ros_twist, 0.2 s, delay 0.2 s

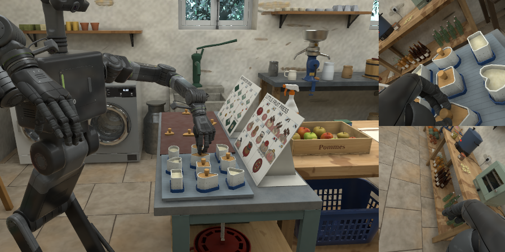R 370 -361 362, 0 0 -100, 100 0 0, 96, tips 15 -12 123, 21 106 124, 4 106 125, -13 107 122, -28 104 102. L 412 276 93, 1 -4 -100, -73 68 -4, 10, tips 15 -33 124, 24 -58 125, 6 -58 125, -10 -43 56, -22 -42 51. Base. Camera 902 -796 587, -43 85 -32, 89 45 0

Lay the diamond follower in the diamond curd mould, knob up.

right_twist: {linear: {x: 0.000, y: 0.000, z: 0.000}, angular: {x: 0.00, y: 0.00, z: 0.00}}
right_gripper: {position: 0.096}
right_thumb: {thumb_x: 0.000, thumb_y: 0.000, thumb_z: 0.000}
right_index: {index_x: 0.000, index_y: 0.000, index_z: 0.000}
right_middle: {middle_x: 0.000, middle_y: 0.000, middle_z: 0.000}
right_ring: {ring_x: 0.000, ring_y: 0.000, ring_z: 0.000}
right_little: {little_x: 0.000, little_y: 0.000, little_z: 0.000}
left_twist: {linear: {x: 0.000, y: 0.000, z: 0.000}, angular: {x: 0.00, y: 0.00, z: 0.00}}
left_gripper: {position: 0.014}
left_thumb: {thumb_x: -0.001, thumb_y: 0.011, thumb_z: 0.001}
left_index: {index_x: 0.001, index_y: -0.015, index_z: 0.001}
left_middle: {middle_x: 0.000, middle_y: -0.013, middle_z: 0.001}
left_ring: {ring_x: 0.000, ring_y: 0.000, ring_z: 0.000}
left_little: {little_x: 0.000, little_y: 0.000, little_z: 0.000}
cmd_vel: {linear: {x: 0.000, y: 0.000}, angular: {z: 0.00}}
